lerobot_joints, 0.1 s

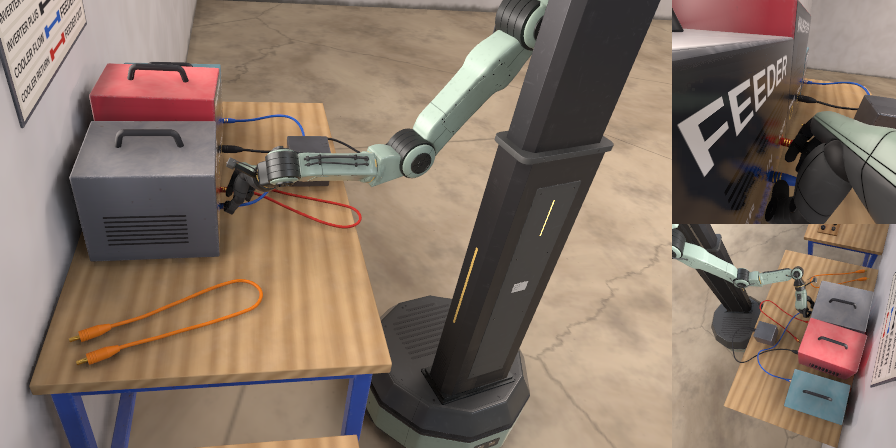R joints -94 35 66 -45 -88 118, 192 696 870, 15 49 -86, 96 -29 0, 18, tips 22 31 128, 23 83 130, 8 53 90, -13 48 80. Torso joints 625. Base. Camera -962 941 1725, 71 -34 -61, -37 -92 8
{"j1.pos": -94.2, "j2.pos": 34.8, "j3.pos": 66.4, "j4.pos": -45.1, "j5.pos": -88.4, "j6.pos": 117.7, "grip.pos": 15, "thumb_x.pos": 22.5, "thumb_y.pos": 31.0, "thumb_z.pos": 128.4, "index_x.pos": 22.7, "index_y.pos": 82.6, "index_z.pos": 130.0, "middle_x.pos": 8.0, "middle_y.pos": 52.7, "middle_z.pos": 89.6, "ring_x.pos": -13.5, "ring_y.pos": 48.4, "ring_z.pos": 79.9, "t1.pos": 625.5, "forward.pos": 0.0, "left.pos": 0.0, "turn_left.pos": 0.0}

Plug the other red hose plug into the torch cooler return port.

{"j1.pos": -94.2, "j2.pos": 34.5, "j3.pos": 67.0, "j4.pos": -45.2, "j5.pos": -88.6, "j6.pos": 117.4, "grip.pos": 15, "thumb_x.pos": 21.7, "thumb_y.pos": 30.8, "thumb_z.pos": 128.3, "index_x.pos": 22.3, "index_y.pos": 82.4, "index_z.pos": 130.0, "middle_x.pos": 8.0, "middle_y.pos": 52.8, "middle_z.pos": 89.6, "ring_x.pos": -13.5, "ring_y.pos": 48.3, "ring_z.pos": 79.5, "t1.pos": 625.5, "forward.pos": -0.1, "left.pos": 0.0, "turn_left.pos": 0.0}
